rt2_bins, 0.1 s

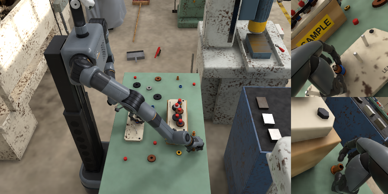R 667 -263 15, 0 0 -100, 87 50 0, 14, tips 17 25 108, 26 68 109, 6 44 75, -13 40 66. L 307 -75 23, -1 -4 -100, -98 21 0, 11, tips 17 -27 107, 25 -64 109, 6 -45 64, -14 -43 56. Base. Camera 528 -1193 1358, -10 71 -70, 99 9 -5

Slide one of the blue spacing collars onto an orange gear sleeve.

0 128 128 128 128 128 128 217 128 128 128 128 128 128 128 128 128 128 128 128 128 128 135 128 128 128 209 128 131 128 128 125 129 128 128 129 128 128 129 128 128 128
